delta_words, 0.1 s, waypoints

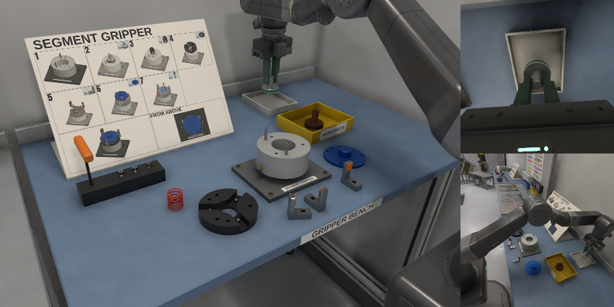R 124 377 1074, 0 100 0, 84 0 54, 17. Base. Camera 459, 1 51 86, 100 -1 0

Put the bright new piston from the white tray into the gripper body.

R right 1 up 33 near 42 tipaway 1 close 16 B500500500
